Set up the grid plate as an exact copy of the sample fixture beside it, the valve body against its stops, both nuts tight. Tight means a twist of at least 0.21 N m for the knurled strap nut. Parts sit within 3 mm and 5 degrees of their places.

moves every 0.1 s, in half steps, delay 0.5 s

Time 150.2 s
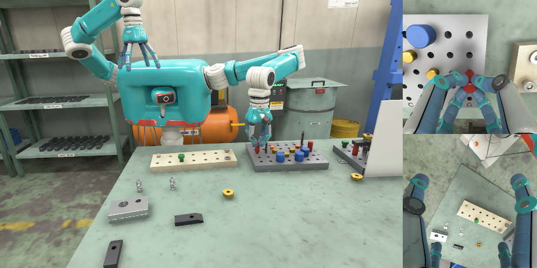C521 R445514471500600500597500478126t500427623i572500623m500572623r428500623e384493493 L545579438500600500430501429009t500512623i512500623m500488622r488500622e588516496

Lt500487493i487499493m502518489r517499490
Lt500496498i495500498m501507497r506500497
Lt500501500i501500500m500499500r499500500
Lt500502500i502500500m500498500r498500500
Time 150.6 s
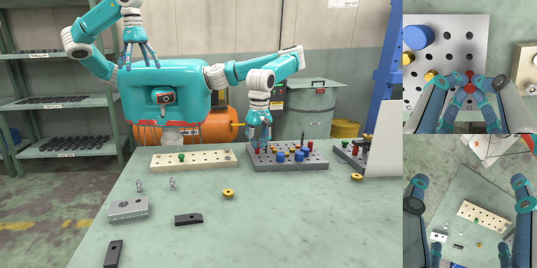C521 R445514471500600500597500478126t500427623i572500623m500572623r428500623e384493493 L545579438500600500430500429010t500512623i512500623m500488622r488500623e588516496

Lt500503500i503500500m500497500r497500500
Lt500504500i504500500m500497500r497500500
Lr497500500
hold
Lm500498500r498500500
Lt500501500i501500500
hold
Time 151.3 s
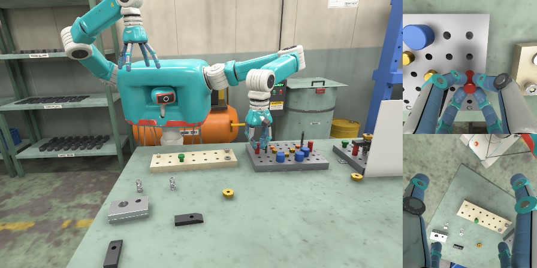C521 R445514471500600500597500478126t500427623i572500623m500572623r428500623e384493493 L545580438500600500430501429017t500515623i515500623m500485623r485500623e588516496

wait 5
L500486502
L500472502
L502452500
L502438500
L488434498500502500500
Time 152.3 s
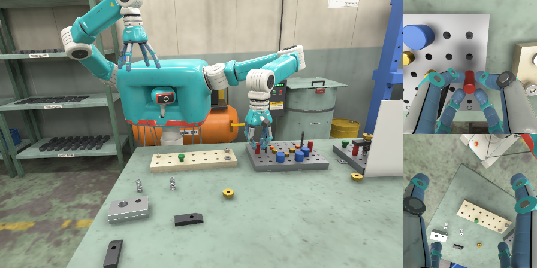C521 R445514471500600500597500478126t500427623i572500623m500572623r428500623e384493493 L545580438500600500430501429022t500518623i518500623m500482623r482500623e588516496

L470438496500506500500
L440462494500512500500
L424486492500516500500
L446498494
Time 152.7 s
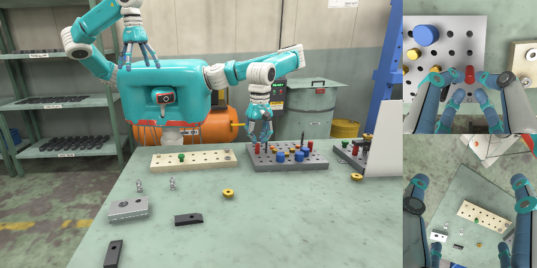C521 R445514471500600500597500478126t500427623i572500623m500572623r428500623e384493493 L545571438500600500430500429022t500518623i518500623m500482623r482500623e588514497

hold
L500496502
hold
L492498500500502500500t500504500i504500500m500496500r496500500
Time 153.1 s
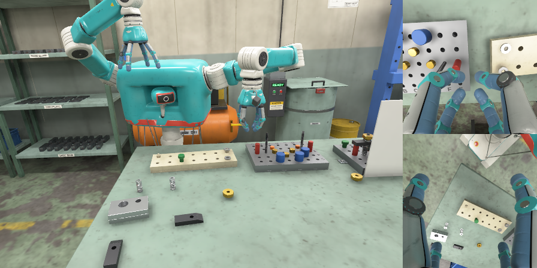C521 R445514471500600500597500478126t500427623i572500623m500572623r428500623e384493493 L532563436500600500423500436022t500518623i518500623m500482623r482500623e584515489

L458500498500510500500
L424502494500516500500e462506450
L408504490500518500500
L404504490500520500500
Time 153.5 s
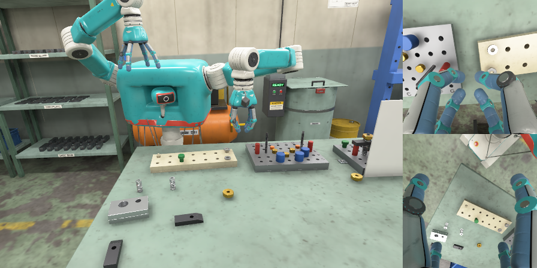C521 R445514471500600500597500478126t500427623i572500623m500572623r428500623e384493493 L531563436500600500424500436022t500518623i518500623m500482623r482500623e583516487

L406502490500520500500
L406502490498518500500
L404504492500518500500
L406504492500520502500
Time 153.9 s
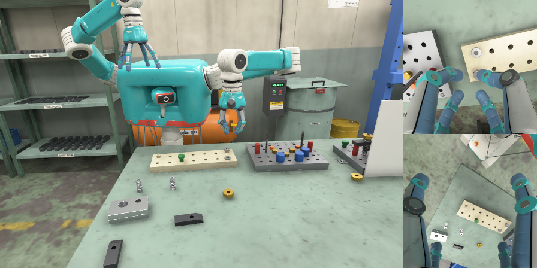C521 R445514471500600500597500478126t500427623i572500623m500572623r428500623e385493493 L515565434501600501416501445030t500522623i522500623m500478623r478500623e575517478

L416508492500518502500
L430516494498516500500
L454530496
L478542498
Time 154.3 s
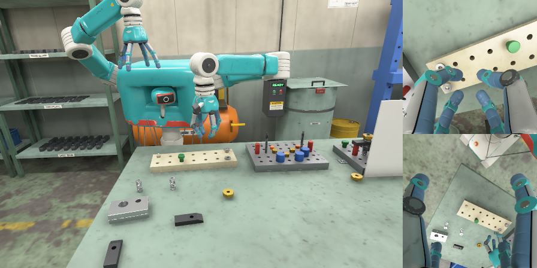C521 R445514471500600500597500478126t500427623i572500623m500572623r428500623e385493493 L497566432501600500410501456030t500522623i522500623m500478623r478500623e561520465

L494540500
L500534502
L502528502
L502522502
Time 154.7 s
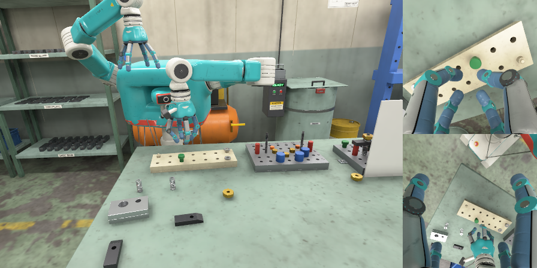C521 R445514471500600500597500478126t500427623i572500623m500572623r428500623e385493493 L482571430501600500406501466030t500522623i522500623m500478623r478500623e548523458

L500518502
L500514502
L500508502
hold
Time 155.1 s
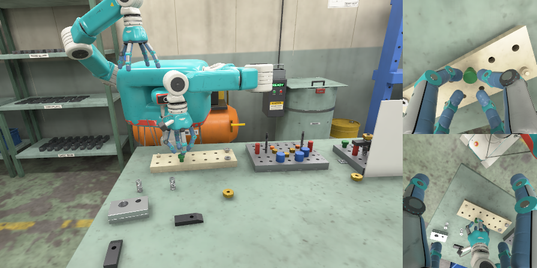C521 R445514471500600500597500478126t500427623i572500623m500572623r428500623e385493493 L481580430501600500406501466030t500522623i522500623m500478623r478500623e548527457

hold
hold
Lt500495500i495500500m500504500r504500500
hold
